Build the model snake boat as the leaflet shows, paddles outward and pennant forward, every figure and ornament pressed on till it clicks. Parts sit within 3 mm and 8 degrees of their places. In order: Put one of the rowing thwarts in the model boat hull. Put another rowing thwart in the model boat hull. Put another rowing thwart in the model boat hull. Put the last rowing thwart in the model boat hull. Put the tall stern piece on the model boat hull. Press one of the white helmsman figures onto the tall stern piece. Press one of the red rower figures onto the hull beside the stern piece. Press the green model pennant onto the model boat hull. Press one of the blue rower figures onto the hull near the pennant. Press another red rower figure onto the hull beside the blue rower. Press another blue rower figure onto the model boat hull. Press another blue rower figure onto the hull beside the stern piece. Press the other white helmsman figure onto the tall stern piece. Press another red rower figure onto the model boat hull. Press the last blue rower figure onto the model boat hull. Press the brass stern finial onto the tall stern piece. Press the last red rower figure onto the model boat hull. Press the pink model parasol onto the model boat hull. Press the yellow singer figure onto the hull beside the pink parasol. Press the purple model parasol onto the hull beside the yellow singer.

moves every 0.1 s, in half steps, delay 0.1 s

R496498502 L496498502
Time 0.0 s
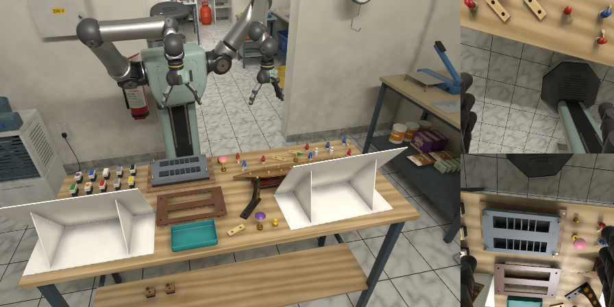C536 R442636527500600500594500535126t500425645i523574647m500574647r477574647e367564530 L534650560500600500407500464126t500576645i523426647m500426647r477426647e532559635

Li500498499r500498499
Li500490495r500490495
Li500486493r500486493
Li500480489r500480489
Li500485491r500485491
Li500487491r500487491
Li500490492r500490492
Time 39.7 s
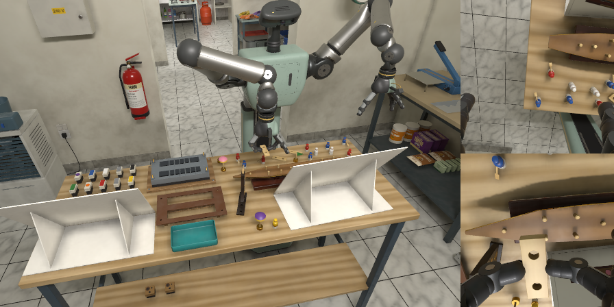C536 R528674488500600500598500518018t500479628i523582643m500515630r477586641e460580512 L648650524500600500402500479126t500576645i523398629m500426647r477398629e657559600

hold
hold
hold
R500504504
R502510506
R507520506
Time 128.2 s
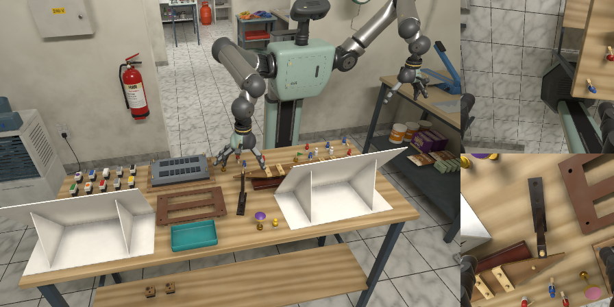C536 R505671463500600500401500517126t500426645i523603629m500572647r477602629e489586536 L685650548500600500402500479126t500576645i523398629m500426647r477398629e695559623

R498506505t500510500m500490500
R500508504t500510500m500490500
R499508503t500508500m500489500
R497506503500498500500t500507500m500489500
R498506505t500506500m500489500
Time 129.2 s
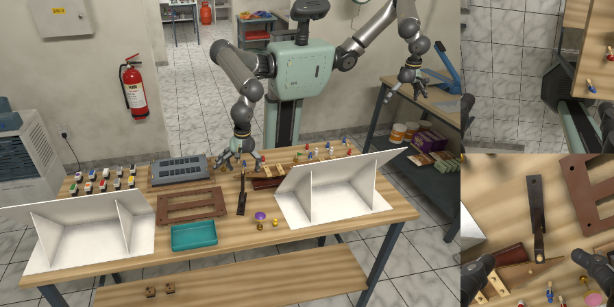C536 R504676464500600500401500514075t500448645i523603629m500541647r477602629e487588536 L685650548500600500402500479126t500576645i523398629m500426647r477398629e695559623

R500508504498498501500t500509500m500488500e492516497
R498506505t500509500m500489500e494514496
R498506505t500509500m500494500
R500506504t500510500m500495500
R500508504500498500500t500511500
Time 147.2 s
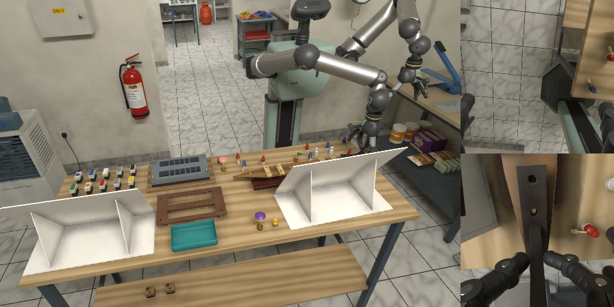C536 R637688509499600502481498598017t500481644i523581643m500516645r477582643e569595535 L685650548500600500402500479126t500576645i523398629m500426647r477398629e695559623

R496498502t500498501i500516490m500503501r500515490
R489498500i500512492r500511492
R480498499r500508494
R473498498497500499500i500504497
R466498497495502498500
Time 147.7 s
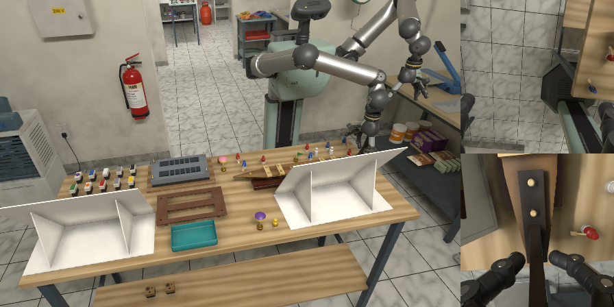C536 R635688509499600502481498598024t500478645i523601630m500520646r477601631e566594534 L685650548500600500402500479126t500576645i523398629m500426647r477398629e695559623

R462500496i500501499r500501499
R462502496t500502500i500501499m500499500
R464504496t500505500m500496500
R464502496t500505500
R466502497t500505500m500496500
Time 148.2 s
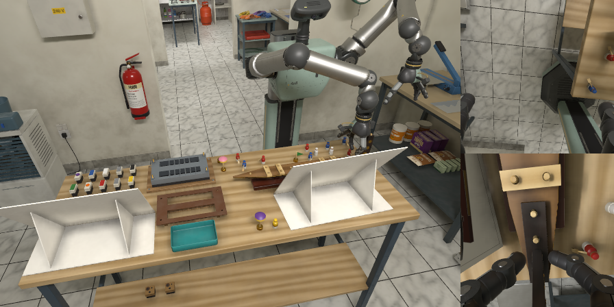C536 R625688507500600500482500598020t500480645i523602629m500518646r477602629e556592529 L685650548500600500402500479126t500576645i523398629m500426647r477398629e695559623

R476500499t500505500m500496500
R485500500t500505500m500496500
Rm500496500
Rt500507497i500498502m500489496r500498501
Rt500501500i500500499m500499500r500501500
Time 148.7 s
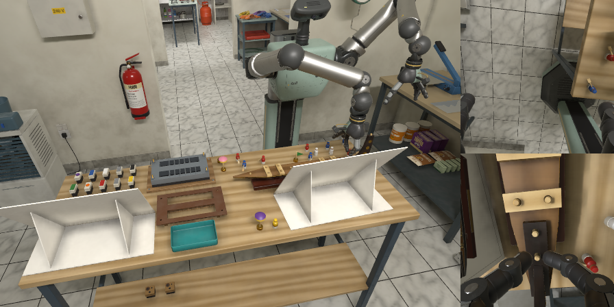C536 R621689506500600500482500598008t500487645i523603629m500512646r477602629e553592528 L685650548500600500402500479126t500576645i523398629m500426647r477398629e695559623

Rt500504499i500499500m500496499
Rt500509496i500497502m500489495r500498502
Rt500499501i500502498m500502502r500501500
Ri500502498m500504502
R497498503t500494502i500506495m500507503
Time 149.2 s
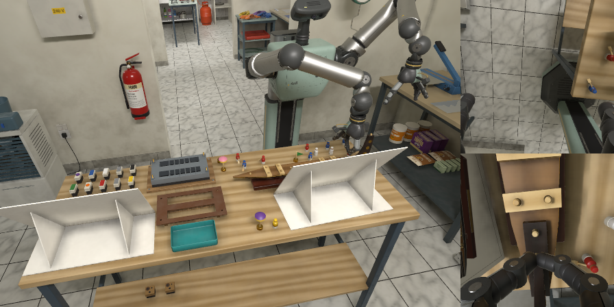C536 R621689506500600500482500598000t500491644i523597634m500507645r477602630e553592529 L685650548500600500402500479126t500576645i523398629m500426647r477398629e695559623

R492498508t500492501m500508501e497494503
R486498514t500490500m500510500
R477496527t500490500m500510500
R464494539499504498500
R453496550500512500500t500495500
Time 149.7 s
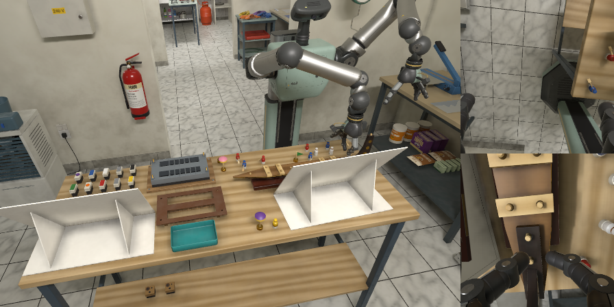C536 R618689510500600499482500598022t500480645i523602629m500519647r477603629e547590528 L685650548500600500402500479126t500576645i523398629m500426647r477398629e694559623

R446498559500522500500
R446502563500526500500
R446508563502528499500
R449522560502526499500e463510489
R452534557501524502500
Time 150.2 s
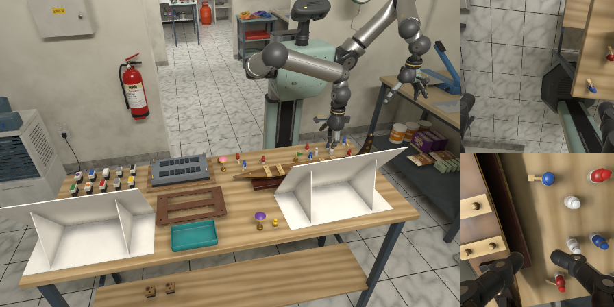C536 R604690526500600499504501600028t500476645i523603629m500522647r477603629e533590525 L685650548500600500402500479126t500576645i523398629m500426647r477398629e695559623

R462538550501520502500
R471534540502512499500
R479524528
R485516517500502500500
hold
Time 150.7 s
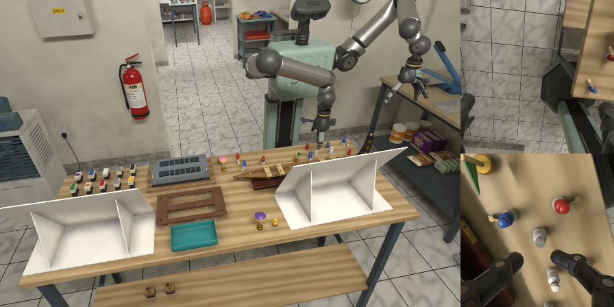C536 R596699536500600500516500599028t500476645i523603629m500522647r477603629e530595522 L685650548500600500402500479126t500576645i523398629m500426647r477398629e695559623

R497500503
hold
hold
R497504503
R500510504
R500520504
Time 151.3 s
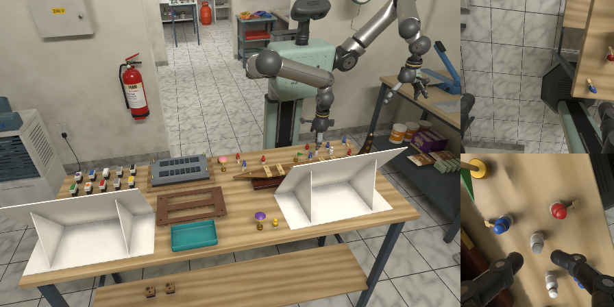C536 R595700537500600500517500599028t500476645i523603629m500522647r477603629e531596522 L685650548500600500402500479126t500576645i523398629m500426647r477398629e695559623

R498526501
R498528501
R498524501
R499520503
R499514503
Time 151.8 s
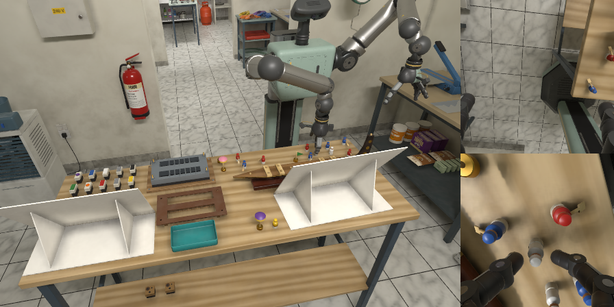C536 R596707537500600500517500599028t500476645i523603629m500522647r477603629e533601520 L685650548500600500402500479126t500576645i523398629m500426647r477398629e695559623

R498510501
R498508501
R496506502
hold
R498500501
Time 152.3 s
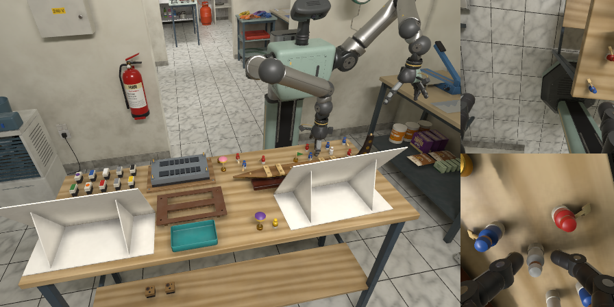C536 R596710537500600500517500599028t500476645i523603629m500522647r477603629e533602520 L685650548500600500402500479126t500576645i523398629m500426647r477398629e695559623

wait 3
Rt500504500m500496500
Rt500505500m500494500
Rt500505500
Rt500505500m500494500
Rt500505500m500494500
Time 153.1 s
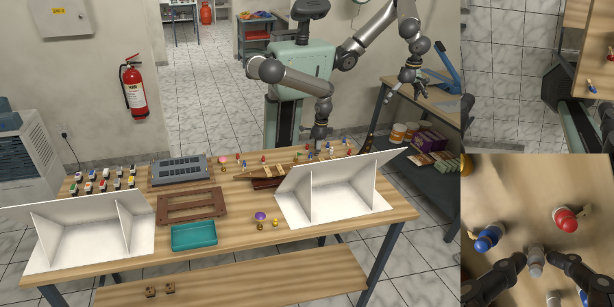C536 R596710537500600500517500599017t500481645i523603629m500516647r477603629e533602520 L685650548500600500402500479126t500576645i523398629m500426647r477398629e695559623

Rt500505500m500494500
Rt500503499m500495498r500499500
Rt500508497i500498502m500486494r500496504
Rt500514494i500494505m500478489r500494505
Rt500515493i500492507m500476488r500494505
Rt500516493i500493506m500476488r500493506
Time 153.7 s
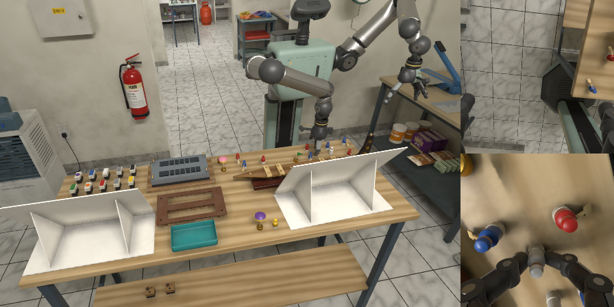C536 R596710537500600500517500599012t500484645i523598633m500513647r477596635e533602520 L685650548500600500402500479126t500576645i523398629m500426647r477398629e695559623

Ri500494505r500494504
Ri500494505r500497502
Rr500497502
hold
hold
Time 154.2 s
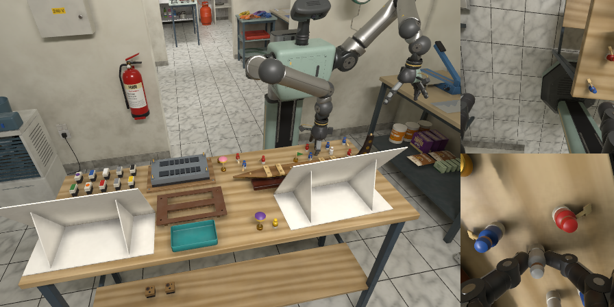C536 R596710537500600500517500599012t500484644i523589640m500513647r477587641e533602520 L685650548500600500402500479126t500576645i523398629m500426647r477398629e695559623

hold
hold
R497494503
R499488503
R498478501i500501499
R498468501e495474509
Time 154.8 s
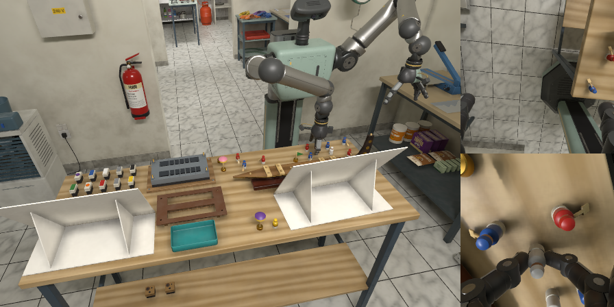C536 R596707537500600500517500599012t500484644i523588641m500513647r477587641e533601520 L685650548500600500402500479126t500576645i523398629m500426647r477398629e695559623

R496456502
R497448503
R499444503
R499446498
R507446491500494500500
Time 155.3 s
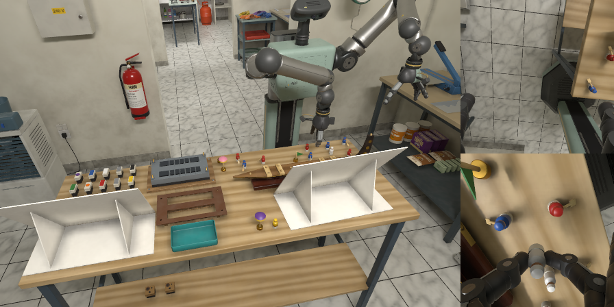C536 R596694537500600499517501599012t500484644i523585643m500513647r477587641e529592524 L685650548500600500402500479126t500576645i523398629m500426647r477398629e695559623

R515450483503490501500
R526452474503488501500
R534456467500486500500
R537464463500486500500
R538472461500486500500e533484512
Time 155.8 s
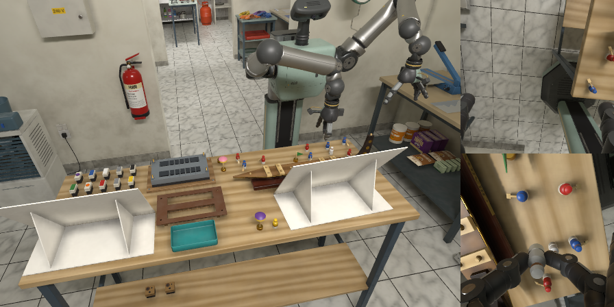C536 R604682529500600501505499600012t500484644i523585643m500513647r477587641e533586527 L685650548500600500402500479126t500576645i523398629m500426647r477398629e695559623

R538484461500486500500e539490510
R538494461500486500500e542498507
R541500457500488500500e546506507
R545502451500488500500e553510508
R547502450502486499500e556512509
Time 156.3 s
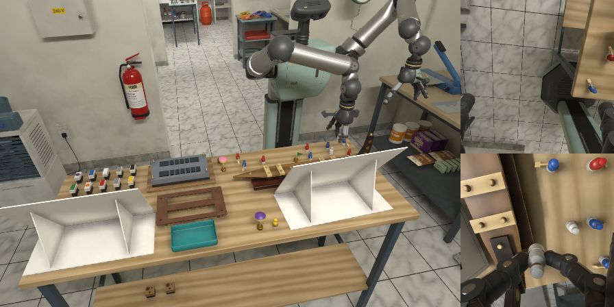C536 R615680517499600502493498600012t500484644i523585643m500513647r477587641e545585530 L685650548500600500402500479126t500576645i523398629m500426647r477398629e695559623

R546504453501486497500e557512511
R538506461499488498500e552514511
R528506469497488499500
R518512482
R506520493500498500500
